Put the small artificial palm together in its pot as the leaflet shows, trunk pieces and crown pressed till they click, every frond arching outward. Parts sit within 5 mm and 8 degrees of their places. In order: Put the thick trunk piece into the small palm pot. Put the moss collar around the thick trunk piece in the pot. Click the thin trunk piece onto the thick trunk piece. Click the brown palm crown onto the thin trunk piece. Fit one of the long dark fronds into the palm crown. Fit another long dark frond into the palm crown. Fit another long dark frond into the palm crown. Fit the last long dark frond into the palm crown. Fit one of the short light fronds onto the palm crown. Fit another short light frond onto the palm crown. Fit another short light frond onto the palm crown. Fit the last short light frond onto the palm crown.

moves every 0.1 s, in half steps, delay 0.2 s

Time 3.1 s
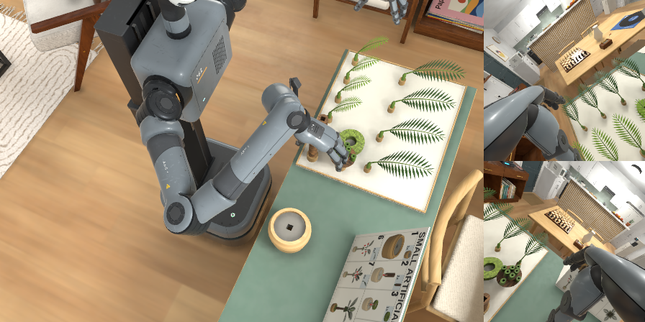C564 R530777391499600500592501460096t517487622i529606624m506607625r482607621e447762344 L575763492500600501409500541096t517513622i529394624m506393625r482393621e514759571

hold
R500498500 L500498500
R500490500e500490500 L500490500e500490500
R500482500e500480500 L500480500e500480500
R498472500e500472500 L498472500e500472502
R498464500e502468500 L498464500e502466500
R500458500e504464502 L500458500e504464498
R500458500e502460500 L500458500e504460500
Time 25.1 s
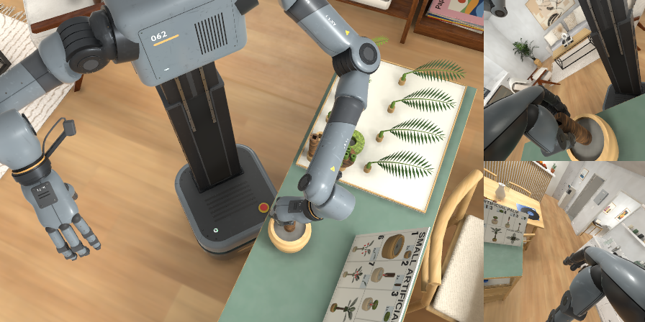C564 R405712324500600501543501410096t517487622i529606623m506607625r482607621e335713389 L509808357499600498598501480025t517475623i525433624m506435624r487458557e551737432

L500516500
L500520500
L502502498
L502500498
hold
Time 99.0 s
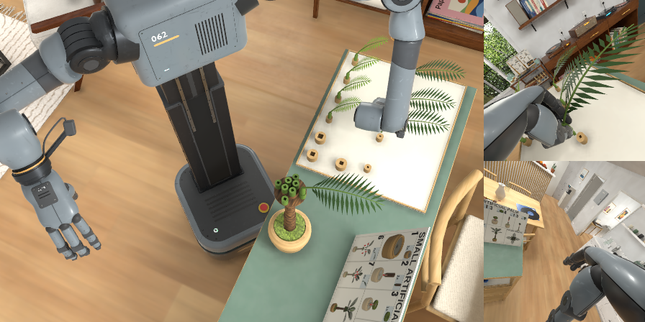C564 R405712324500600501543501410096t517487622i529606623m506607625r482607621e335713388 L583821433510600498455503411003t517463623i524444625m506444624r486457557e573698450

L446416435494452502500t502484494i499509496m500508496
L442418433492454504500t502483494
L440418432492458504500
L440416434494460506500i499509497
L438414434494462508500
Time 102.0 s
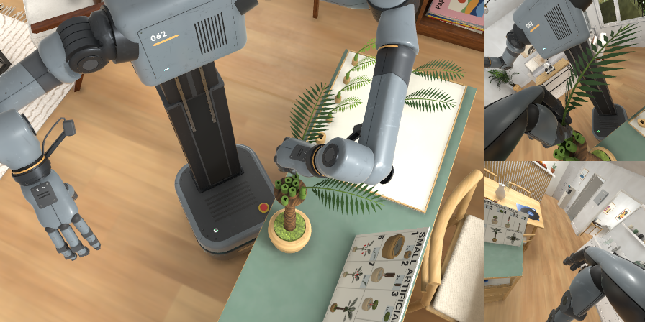C564 R405712324500600501543501410096t517487622i529606623m506607625r482607621e335713389 L513742364501600509586503449002t517462623i524444625m506443624r486457556e560677422

L500512500500502502500
L500512500
L500512500
L500510500
L500510500
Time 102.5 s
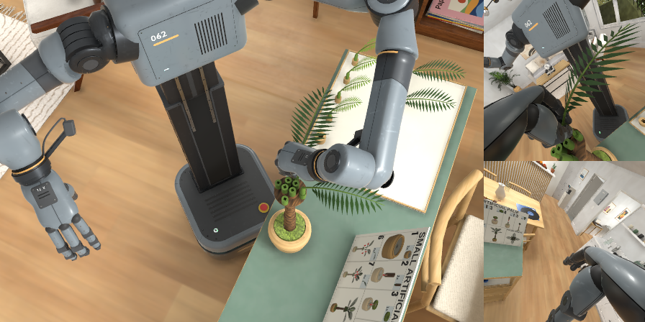C564 R405712324500600501543501410096t517487622i529606623m506607625r482607621e335713389 L513745363499600509585505448002t517462623i524444625m506443624r486457556e560679421

L502510500
L502510500t502490496i499507497m500506497
L500510498
L500510500
L500510500
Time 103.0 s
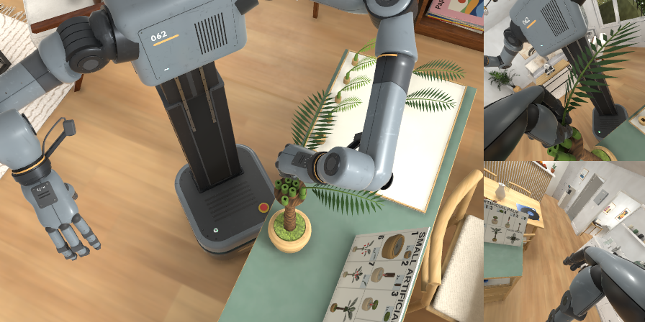C564 R405712324500600501543501410096t517487622i529606623m506607625r482607621e335713389 L513748363499600509585505448002t517462623i524445625m506444624r486457556e560681421

L500512500
L500508500
L500504500
Lt502488497
Lt502486495i499508497m500507497
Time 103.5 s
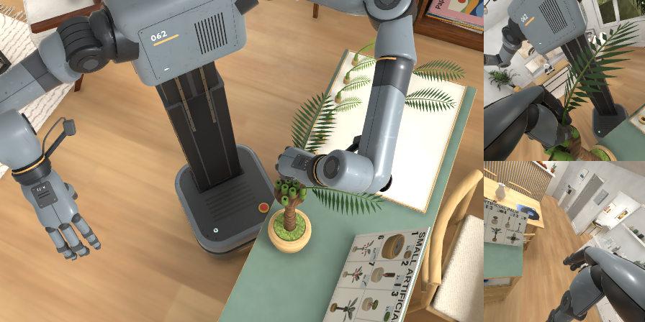C564 R405712324500600501543501410096t517487622i529606623m506607625r482607621e335713389 L513750363499600509586505448002t517463623i524445624m506444624r486457556e560682421

Lt502484495i499509497
Lt501492497i500504498m500504498
Lt500501500i500501500m500501500
Li500499500m500499500
Lt500502500i500498500m500498500
Lm500498500
hold
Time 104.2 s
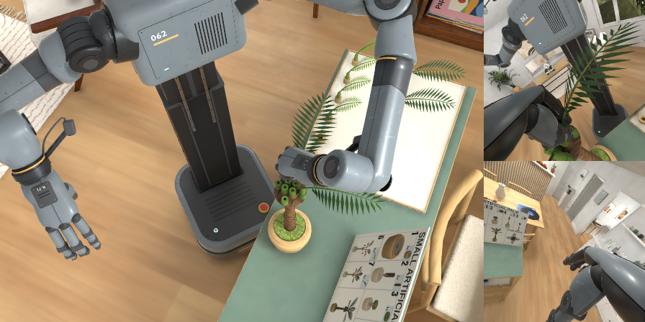C564 R405712324500600501543501410096t517487622i529606623m506607625r482607621e335713389 L513750364499600509585505448004t517464623i524444625m506444624r486457556e560682421

L500500500t500504500i500496500m500495500
L500496500m500494501
L500492500t500505500i501493500m500492501r500501502
L500490500t500507500i501492500m500492500r500501505
L500492502m500495500r500501505
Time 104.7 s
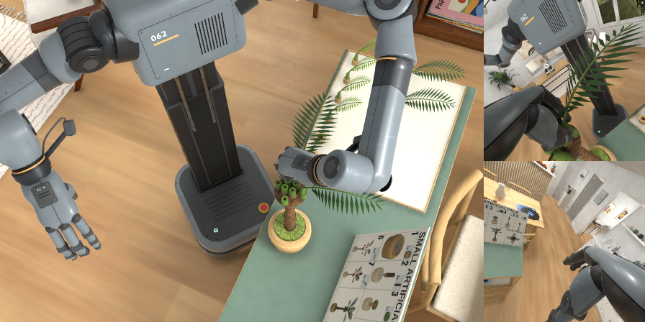C564 R405712324500600501543501410096t517487622i529606623m506607625r482607621e335713389 L513750363500600509585505448012t517468623i525440624m506439624r486457556e560682421

Lm500497500r500501505
L500498500r500501505
Lr500501505
hold
L498488498
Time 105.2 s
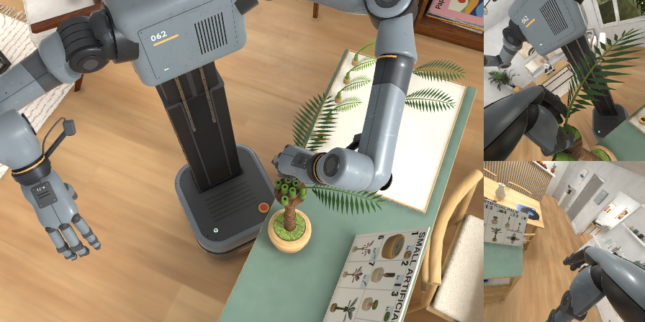C564 R405712324500600501543501410096t517487622i529606623m506607625r482607621e335713389 L513749364500600509585505448026t517474623i525432624m506432624r487459563e560681421

L494464492
L493442486
L491430481
L501428484496502504500t500502500i500499500m500499500
L525436491488508507500e505472518
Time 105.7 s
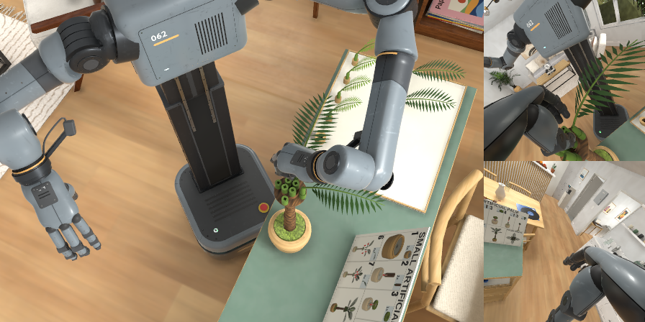C564 R405712324500600501543501410096t517487622i529606623m506607625r482607621e335713389 L512742362500600509586505448027t517474623i525432624m506432624r487460567e559679420

L560450505481512509500
L597464517478512507500
L620486531480510503500
L624504537482510497500
L616522545486510495500
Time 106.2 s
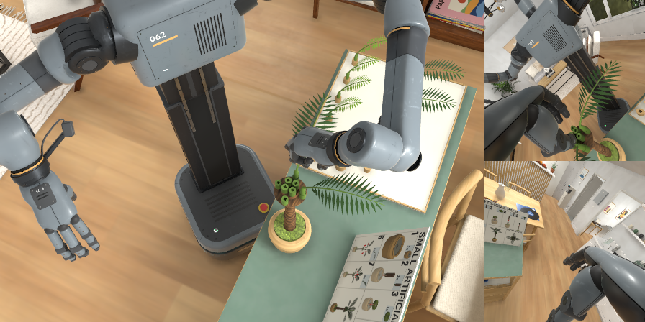C564 R405712324500600501543501410096t517487622i529606623m506607625r482607621e335713389 L523726360494600496581502442029t517476623i526431624m506431624r487460567e563673428

L603538554492512494500
L591552561496514492500e517504557
L580564571501516490500e513504553
L570572578505518490500e511510551
L563576582506518492500e509514547
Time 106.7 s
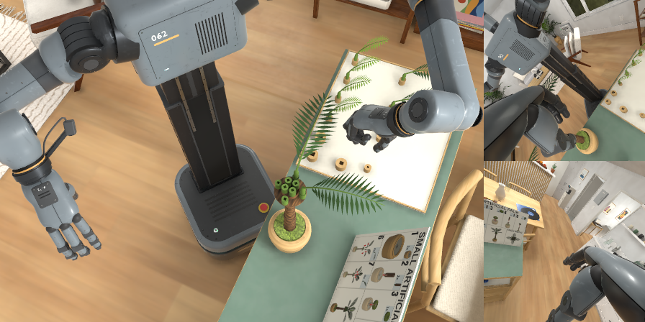C564 R405712324500600501543501410096t517487622i529606623m506607625r482607621e335713389 L554733373497599485575492434029t517476623i526431624m506431624r487460567e569674446

L558578581506518492500e506508542
L551582583506520492500
L549582585508520494500
L547578589508520494500
L547574591508522492500
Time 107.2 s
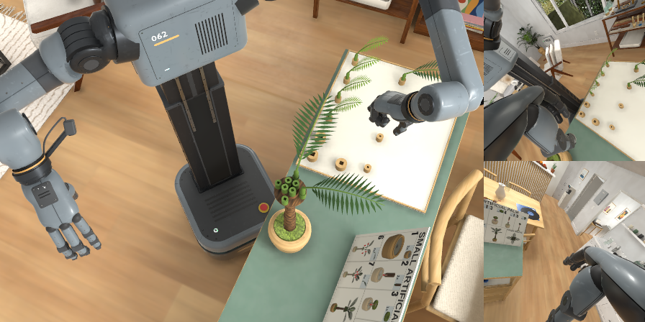C564 R406712324500600501543501410096t517487622i529606623m506607625r482607621e335713388 L571754396502599490561491421029t517476623i526431624m506431624r487460567e572677459

L545572593508522492500
L543570597508522494500
L543568597508524494500
L541566596508526494500
L541562598508528494500
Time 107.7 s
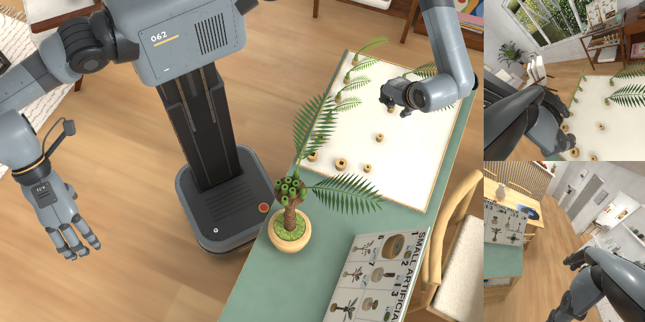C564 R405712324500600501543501410096t517487622i529606623m506607625r482607621e335713388 L583775421506600496543494410029t517476623i526431624m506431624r487460567e572680469

L540562600508528494500
L537564598508530494500
L534564602508532494500
L534560604508536496500
L534558606506538498500e497502516
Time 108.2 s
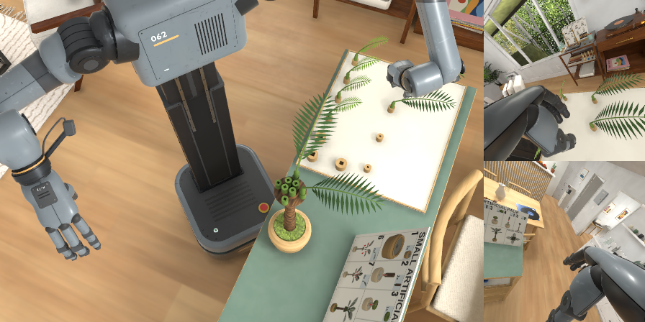C564 R405712324500600501543501410096t517487622i529606623m506607625r482607621e335713388 L594793448510599502517501402029t517476623i526431624m506431624r487460567e571682476

L530558608506540498500
L526558604506546500500
L524562602504552502500
L521558585498548504500
L515548557496540506500
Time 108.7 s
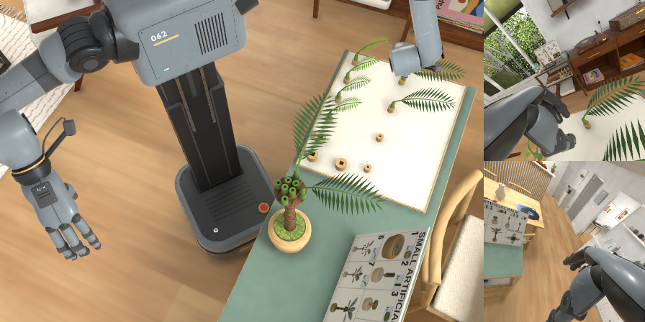C564 R405712324500600501543501410096t517487622i529606623m506607625r482607621e335713389 L603810477512599504480507402029t517476623i526431624m506431624r487460567e571685480

L508538531496528504500
L507534510496514502500
L504526500
L502512496
hold
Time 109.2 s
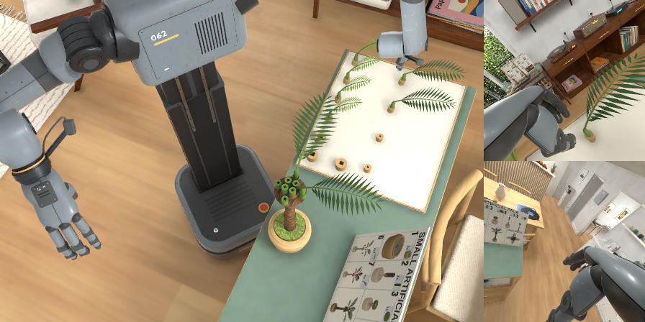C564 R405712324500600501543501410096t517487622i529606623m506607625r482607621e335713389 L606824491508600498449503414029t517476623i526431624m506431624r487460567e572692479

hold
hold
L508520498t500499500
L514540493t500494499i500502499m500502499r500500499
L515546491t500499500i500501500m500501500r500500501
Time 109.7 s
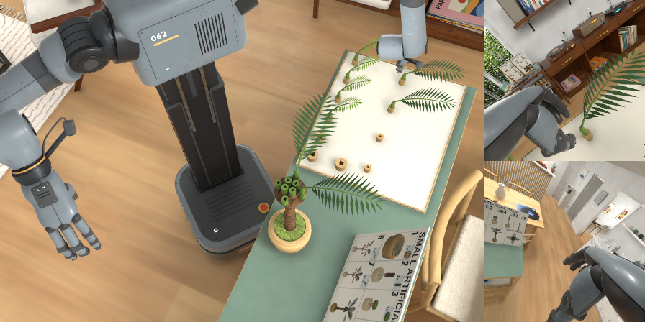C564 R405712324500600501543501410096t517487622i529606623m506607625r482607621e335713389 L606824491508600498449503414029t517476623i526431624m506431624r487460567e572692478

L514542493t500494499i500502499m500503499r500500499
L508536496t501491498i500504499m500504499r500500497
L504526500t500502501i500500501m500499501r500499500
L502514500i500498501r500500501
hold
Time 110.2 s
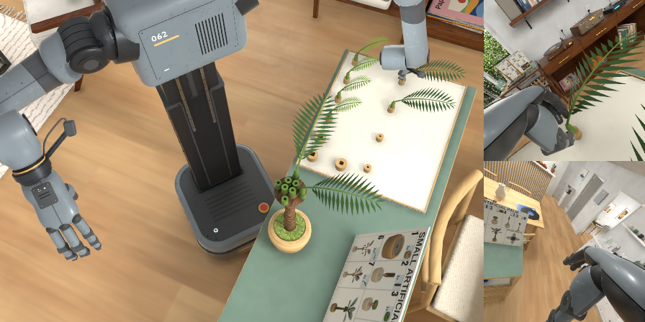C564 R406712324500600501543501410096t517487622i529606623m506607625r482607621e335713389 L610835489508600498450503414020t517470622i525433623m506434623r487460566e572704472

hold
Lt500497500i500502500m500503500
Lt500494500i500504500m500505500
Lm500506500
Lt500495500i500504500m500506500
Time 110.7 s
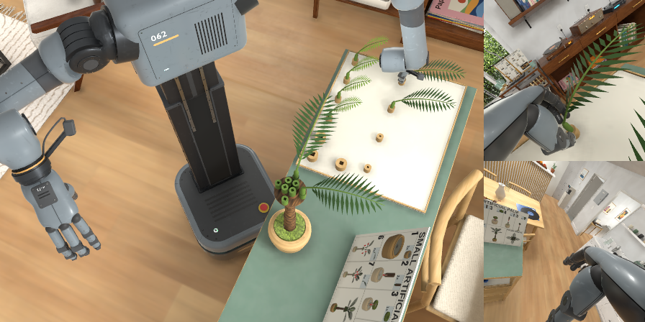C564 R405712324500600501543501410096t517487622i529606623m506607625r482607621e335713389 L610837489508600498450503414025t517473624i525432624m506433625r487460567e572706472

Lt500495500i500504500m500506500
Li500504500m500506500
Lt500495500i500505500m500506500
Lt500495500i500505500m500506500
Lt500495500i500505500m500506500
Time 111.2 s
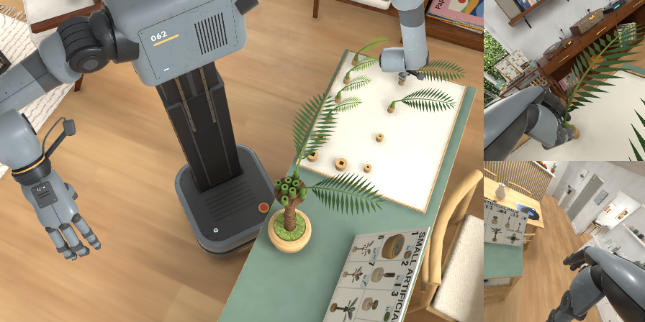C564 R405712324500600501543501410096t517487622i529606623m506607625r482607621e335713389 L610837489509600498450503414009t517466624i525439625m506442625r487460567e572706472

Lt500500499i500505500m500501499
Lt500494498i500502499m500503498
Lt501487495i500504498m500506496r500500498
Lt502481494i500506497m500508496r500500497
Lt502486495i500505498m500507497
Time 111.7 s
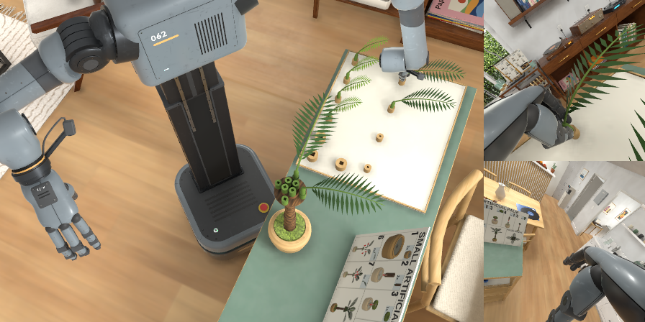C564 R405712324500600501543501410096t517487622i529606623m506607625r482607621e335713389 L610837489509600498450503414004t517465624i524443625m506445625r487460566e572706472

L500498500i500506498r500500497
L500488500r500500497
L502476500t501488496
L502468498r500500497
L502466498
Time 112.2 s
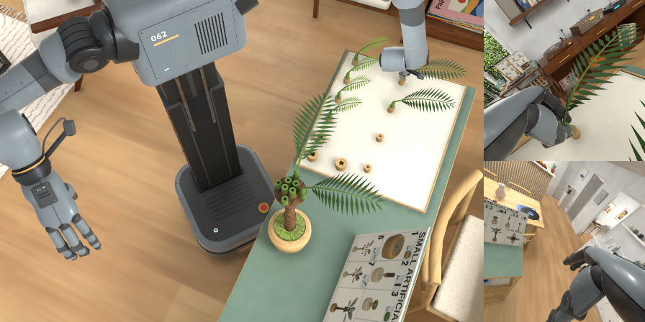C564 R405712324500600501543501410096t517487622i529606623m506607625r482607621e335713389 L610836489508600498450503414002t517462623i525442625m506446625r487460562e572705472

L502468498
L500474502t501487496i499508497r500499498
L500486500
L500496502
Lt501488496i499507498r500499498
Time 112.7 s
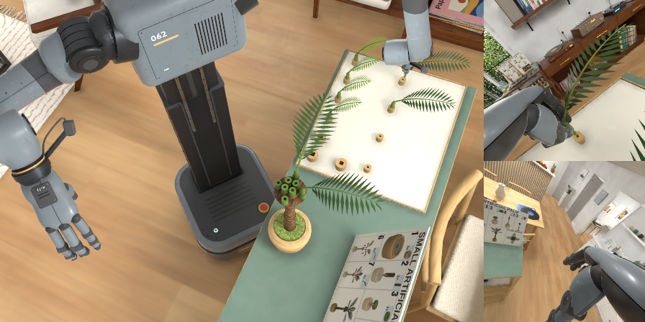C564 R405712324500600501543501410096t517487622i529606623m506607625r482607621e335713389 L610828489509600498450503414002t517462623i525442625m506447625r487459559e572697476

hold
L500496500
L500484498500496498500
L498470494498490496500
L493460482494472492500
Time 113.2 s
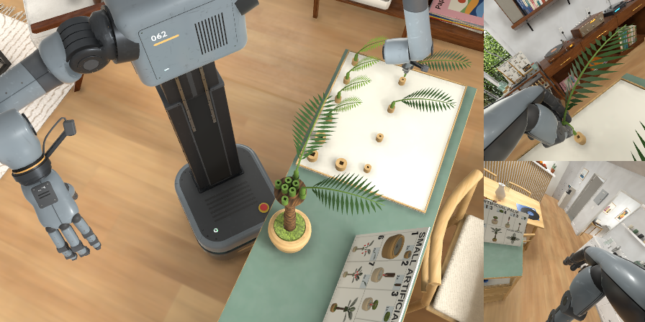C564 R405712324500600501543501410096t517487622i529606623m506607625r482607621e335713389 L610827489509600498450503414002t517462623i525442625m506447625r487458556e572696476

L488454469493454488500
L485450453489444485500t501487496i499508497r500499500
L481446439487438485500t501485495i499509497
L474442420483436489500t502484494i499510496m500507497
L467440408480436491500t502483493m500507496
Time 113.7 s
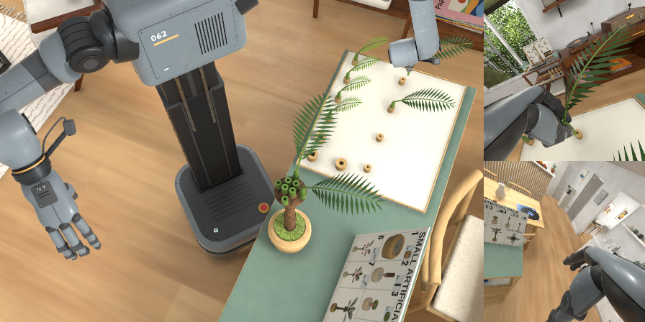C564 R405712324500600501543501410096t517487622i529606623m506607625r482607621e335713389 L608814481520598496485500401001t517462623i525442625m506447625r486457556e571688480

L463438404480436493500i499511496
L463434402480438495500
L464432400482442497500
L463432402482446499500
L461432406482448501500t501485494i499513495m500504498
